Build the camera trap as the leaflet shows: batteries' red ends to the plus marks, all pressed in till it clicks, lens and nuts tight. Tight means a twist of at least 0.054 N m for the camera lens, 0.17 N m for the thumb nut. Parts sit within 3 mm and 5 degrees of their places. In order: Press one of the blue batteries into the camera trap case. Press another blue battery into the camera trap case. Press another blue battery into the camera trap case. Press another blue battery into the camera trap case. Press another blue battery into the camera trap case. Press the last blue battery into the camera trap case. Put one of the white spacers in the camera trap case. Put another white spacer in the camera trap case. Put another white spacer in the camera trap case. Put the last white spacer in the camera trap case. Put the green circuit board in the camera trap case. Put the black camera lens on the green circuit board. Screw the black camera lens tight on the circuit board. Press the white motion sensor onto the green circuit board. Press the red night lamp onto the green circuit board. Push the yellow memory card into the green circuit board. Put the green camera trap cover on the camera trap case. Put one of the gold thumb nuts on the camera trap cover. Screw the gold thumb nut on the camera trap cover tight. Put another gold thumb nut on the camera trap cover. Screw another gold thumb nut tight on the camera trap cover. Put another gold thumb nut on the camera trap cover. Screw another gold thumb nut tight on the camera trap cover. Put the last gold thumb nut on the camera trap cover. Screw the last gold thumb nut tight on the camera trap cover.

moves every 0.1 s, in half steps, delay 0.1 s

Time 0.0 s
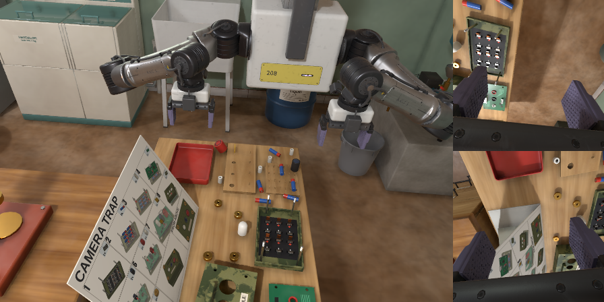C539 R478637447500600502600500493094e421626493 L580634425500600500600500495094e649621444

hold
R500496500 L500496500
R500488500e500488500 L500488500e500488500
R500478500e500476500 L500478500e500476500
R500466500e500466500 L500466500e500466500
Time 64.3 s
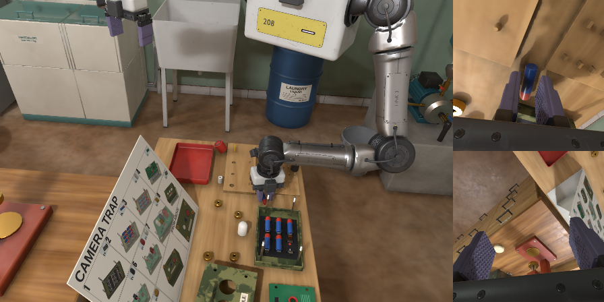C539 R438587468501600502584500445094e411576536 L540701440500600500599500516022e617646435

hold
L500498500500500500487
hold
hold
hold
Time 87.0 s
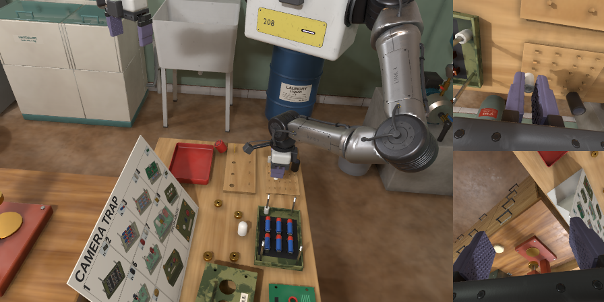C539 R438587468501600502584500445094e411576537 L547680446500600499511501599013e600602389

L539454394
L536460406
L528482435500502500500
L518504464
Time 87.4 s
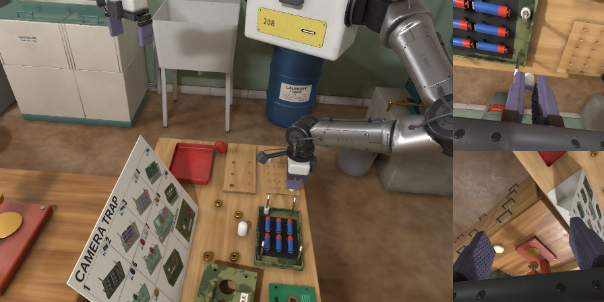C539 R438587468501600502584500445094e411576537 L554673427500600500511500599013e615588384

L510518487500500500500
L502516496
L500510500
hold
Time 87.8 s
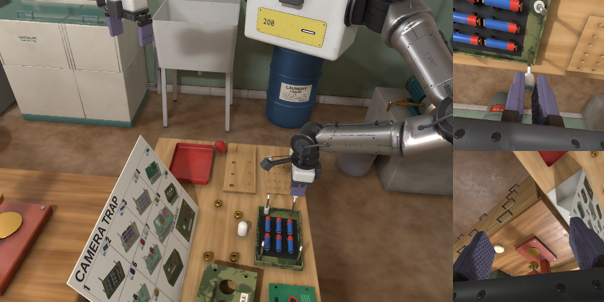C539 R438587468501600502584500445094e411576536 L556675425500600500511500599013e616588385

hold
hold
L502502502
L502508502
L502510502
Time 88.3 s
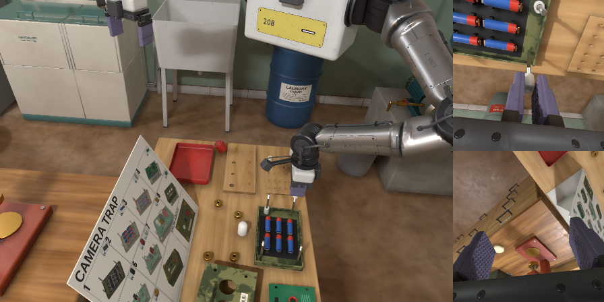C539 R438587468501600502584500445094e411576536 L556676425500600500511500599013e616589385

L502510500
L502510500
L500510500
hold
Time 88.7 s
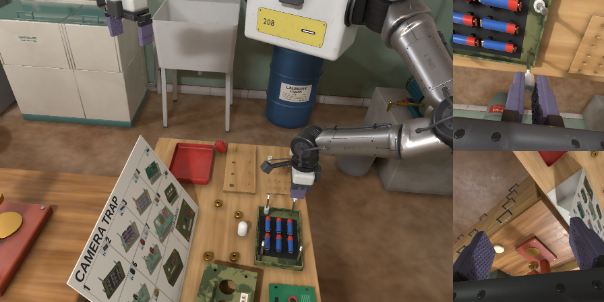C539 R438587468501600502584500445094e411576536 L556678425500600500511500599013e616590385

hold
hold
L500520502
L498542502
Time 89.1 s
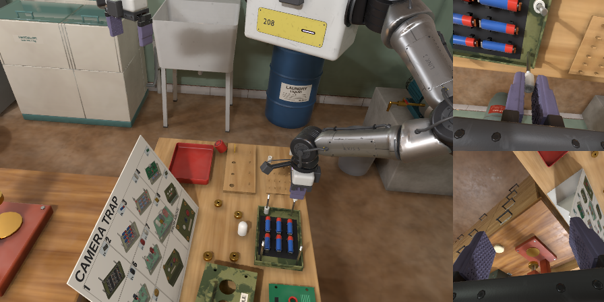C539 R438587468501600502584500445094e411576536 L556680425500600500511500599013e616591385

L498556502
L498556500
L500554500
L500548500
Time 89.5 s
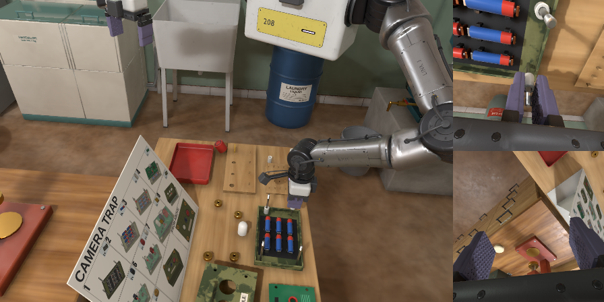C539 R438587468501600502584500445094e411576536 L556691425500600500511500599013e613597387

L500534500
L500518500
hold
L500500500500500500515
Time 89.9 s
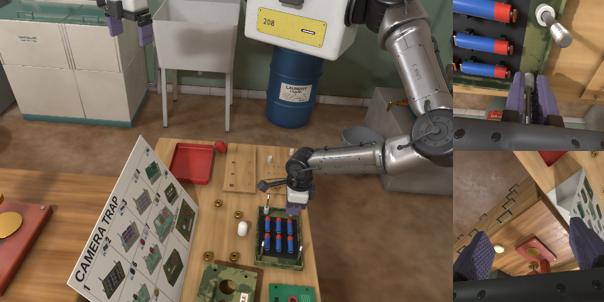C539 R438587468501600502584500445094e411576536 L556696425500600500511500599013e612600389

L500498500500500500506
hold
hold
hold
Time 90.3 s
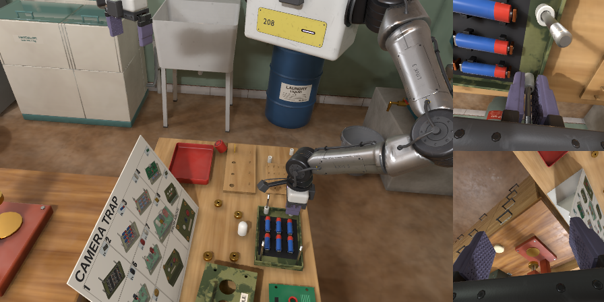C539 R438587468501600502584500445094e411576536 L556696425500600500511500599019e612600388

hold
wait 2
L498472498
L496444498
L498420498
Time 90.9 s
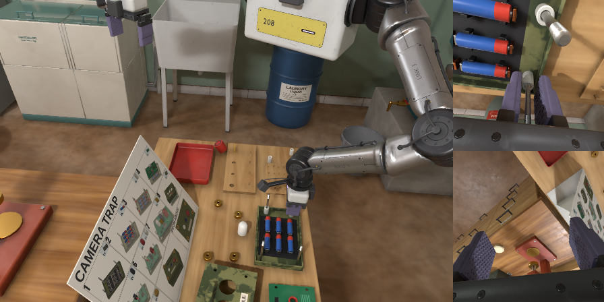C539 R438587468501600502584500445094e411576536 L555692425500600500511500599019e613597387

L500416500500500500509
L500420514
L494436534
L487470571
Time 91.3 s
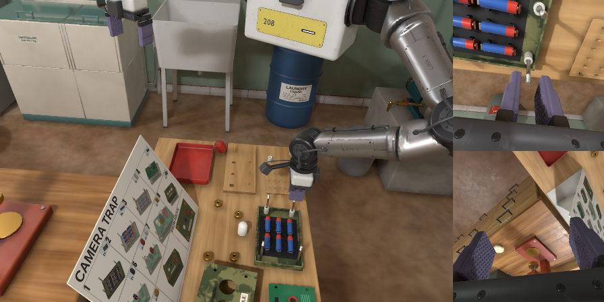C539 R438587468501600502584500445094e411576536 L555676427500600499511501599028e615589385

L482502603
L482520619
L484520617
L486516619
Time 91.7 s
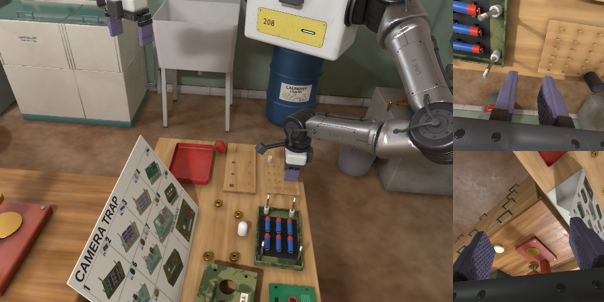C539 R438587468501600502583500445094e411576536 L552676447500600499511501599028e602601389

L483514625
L481514627
L483516623
L484516613e435576575
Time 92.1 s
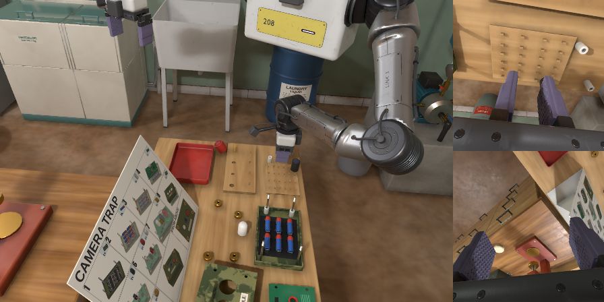C539 R438587468501600502583500445094e411576536 L549679472500600499511501599028e586618400

L484518597e447564572
L484522563e466542550
L490522529500502500500e483522526
L495516505
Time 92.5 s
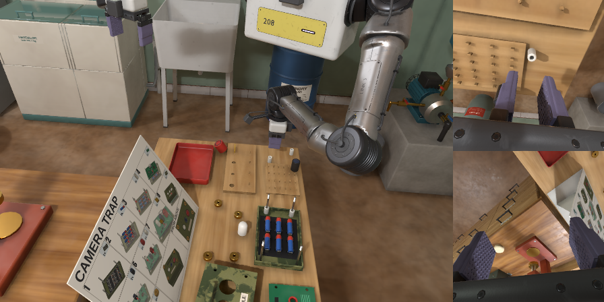C539 R438587468501600502583500445094e411576536 L547682489500600500511500599028e579627410

hold
hold
hold
L498526500
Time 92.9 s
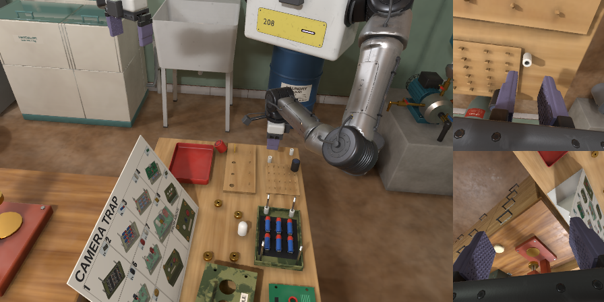C539 R438587468501600502584500445094e411576536 L546684489500600499512501599028e578628412

L496552502
L498560502
L498548498
L500538496
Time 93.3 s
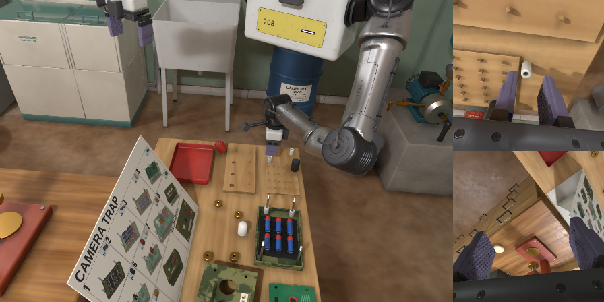C539 R438587468501600502584500445094e411576536 L545693490500600499512501599028e579630414

L502530496
L502516498
hold
hold
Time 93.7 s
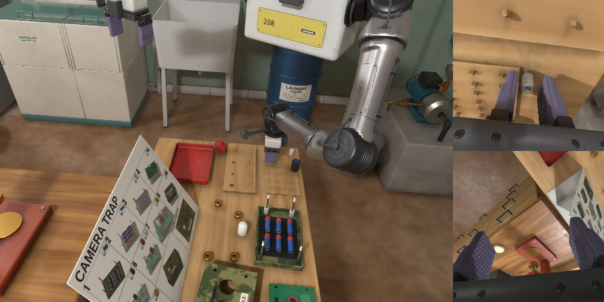C539 R438587468501600502584500445094e411576536 L546698489500600500512500599028e580631415

L500500500500500500480
hold
L500500500
hold
hold
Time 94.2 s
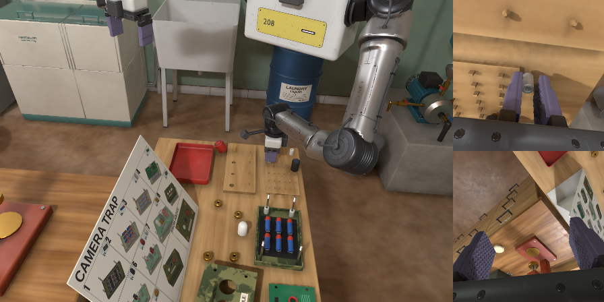C539 R438587468501600502584500445094e411576536 L546698489500600500512500599014e580631415

hold
L500500500500500500494
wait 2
L498472498
L497444494
L496422483500498500500
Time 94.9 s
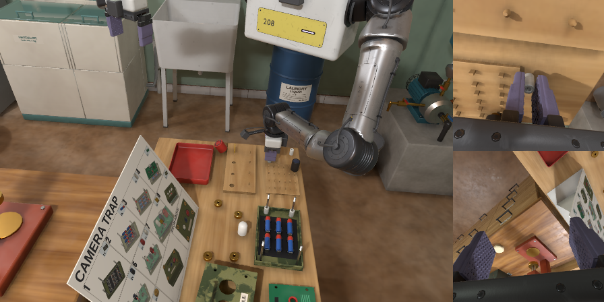C539 R438587468501600502584500445094e411576536 L545695489500600500512500599013e579629413

L496418469500494500500
L491430441500490500500e520456452
L486454412500486500500e539448442
L483474389500484498500e552440438
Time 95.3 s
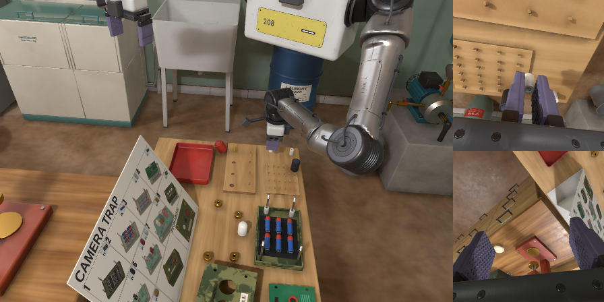C539 R438587468501600502584500445094e411576536 L544680480500600500507500600013e583621403

L483484377500482500500
L483490375500482500500
L487494378500482500500
L486494381498482500500
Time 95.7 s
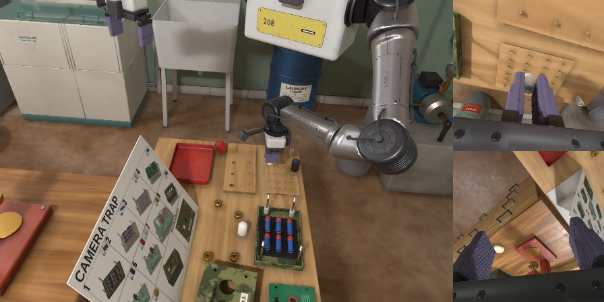C539 R438587468501600502584500445094e411576536 L540677459500600500496500600013e591611394

L484494381498482500500
L480488379500482500500
L481482377500482500500
L483480377500482502500
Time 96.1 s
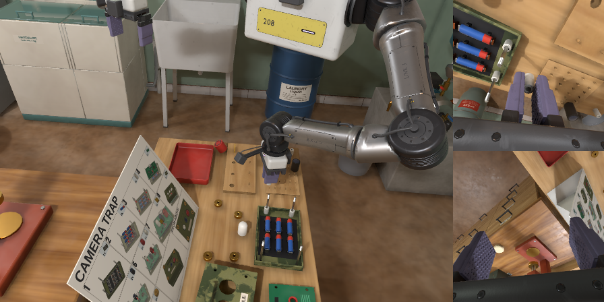C539 R438587468501600502584500445094e411576536 L535675431500600500482500598013e602598387

L482486379500482502500
L483490377500482500500
L481492377498482500500
L480492379498484500500
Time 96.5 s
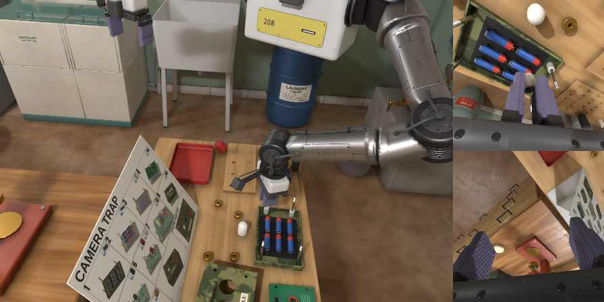C539 R438587468501600502584500445094e411576536 L532672409500600500471500596013e605593385

L485494391500486500500
L491504426500490500500
L494518463498494500500
L499524492
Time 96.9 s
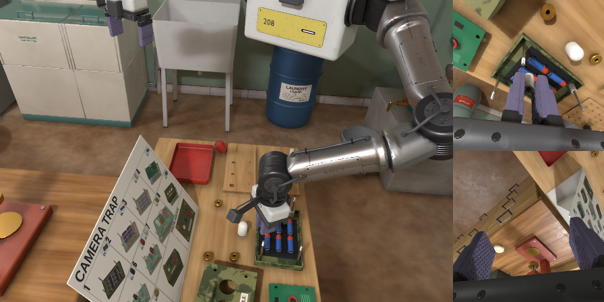C539 R438587468501600502584500445094e411576536 L528671387500600500461500592013e604590384

L500518502
hold
L500504500
hold
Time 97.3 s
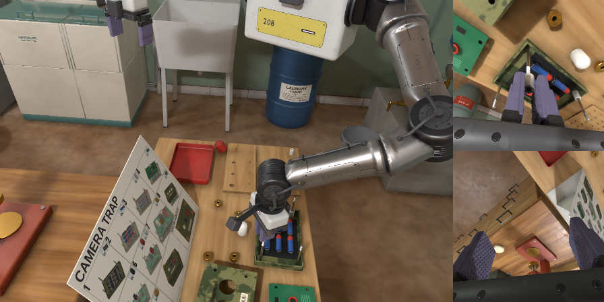C539 R438587468501600502584500445094e411576536 L528675386500600499461501592013e602592385

hold
hold
L502506502
L504512502
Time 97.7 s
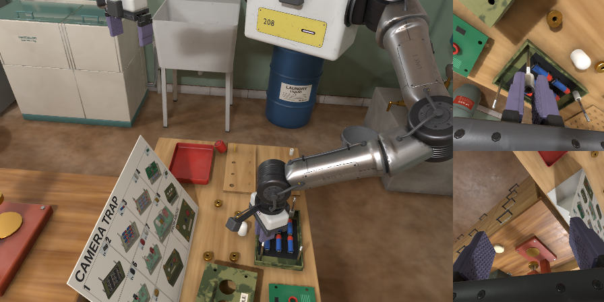C539 R438587468501600502584500445094e411576536 L528676386500600499461501592013e602592385

L504514502
L500512500
L500512502
L500512502
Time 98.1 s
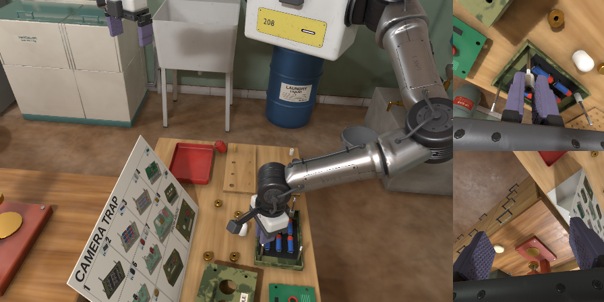C539 R438587468501600502584500445094e411576536 L528678386500600499461501592013e602594385

hold
L500504502502500500500
hold
hold
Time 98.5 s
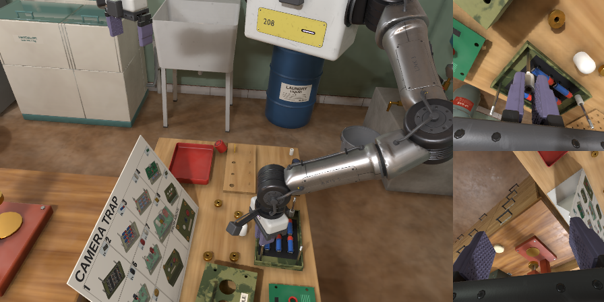C539 R438587468501600502584500445094e411576536 L528679386500600500461500592013e602594386

L498520500
L498540500
L498554500
L498554500
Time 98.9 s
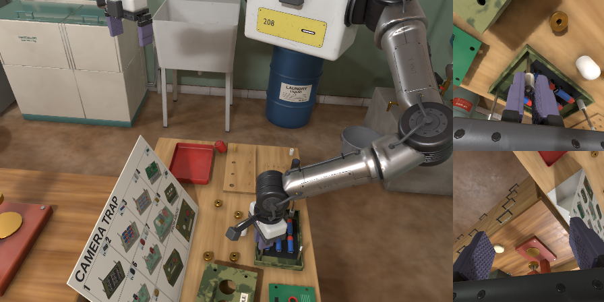C539 R438587468501600502584500445094e411576536 L528686386500600500461500592013e600598387

L500554502
L500548504
L500534504
L500518504
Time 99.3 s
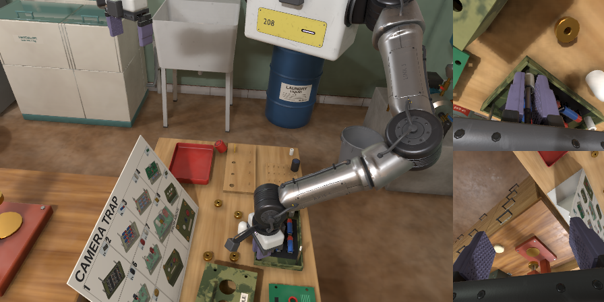C539 R438587468501600502584500445094e411576536 L528695386500600500461500592013e597603390

L502506504
L502502504500500500514
L502502504500500500506
hold
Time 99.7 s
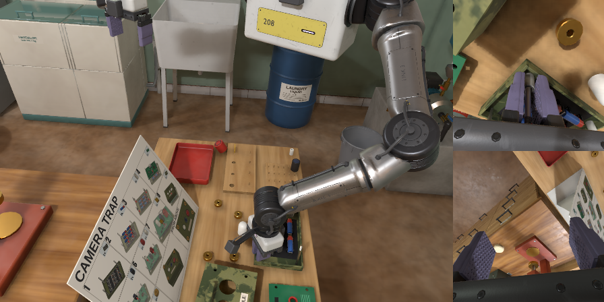C539 R438587468501600502584500445094e411576536 L528696386500600499461501592013e597604390

L502500504
hold
hold
hold
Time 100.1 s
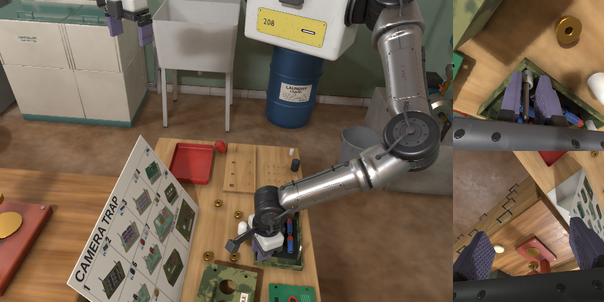C539 R438587468501600502584500445094e411576536 L528696387500600500461500592019e597604390

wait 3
L498472502
L498442502
L502414500e523448477
L508408501500500500509
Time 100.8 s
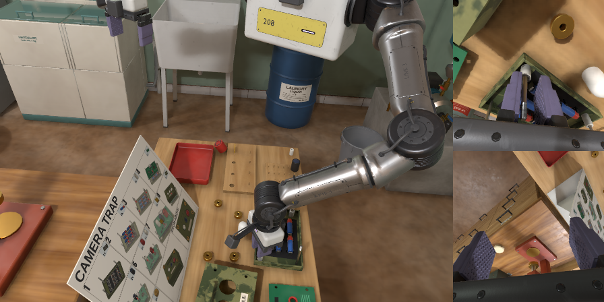C539 R438587468501600502584500445094e411576536 L528688387500600499461501592019e600598387

L510416519
L513438544
L521468577
L530494602
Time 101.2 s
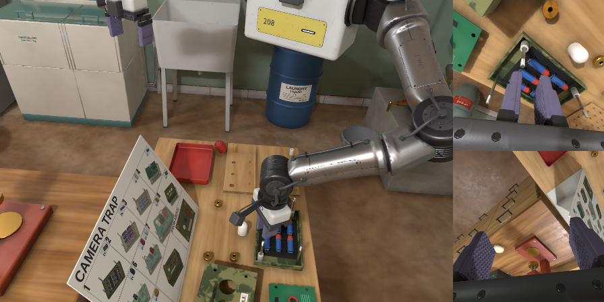C539 R438587468501600502584500445094e411576537 L530674391500600499461501592021e605592385

L536510617
L540512622
L536512619
L532510619
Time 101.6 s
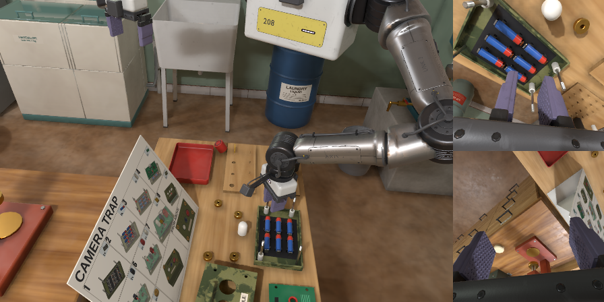C539 R438587468501600502584500445094e411576537 L538674416500600499461501592028e610597387

L532508619
L534508617
L537508615
L533508615
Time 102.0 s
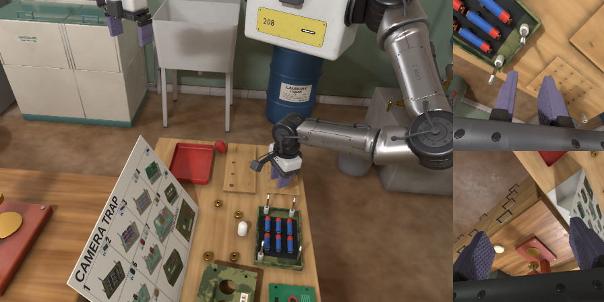C539 R438587468501600502584500445094e411576536 L545676440500600499461501592028e609606391

L535508615
L538510617
L542510618
L542510618
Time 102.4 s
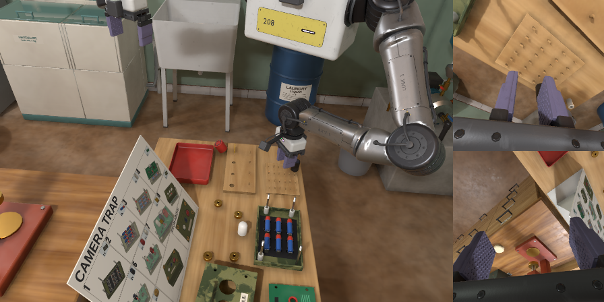C539 R438587468501600502584500445094e411576536 L553678464500600499461501592028e604619400

L538512617
L537514615
L537512613
L532510603
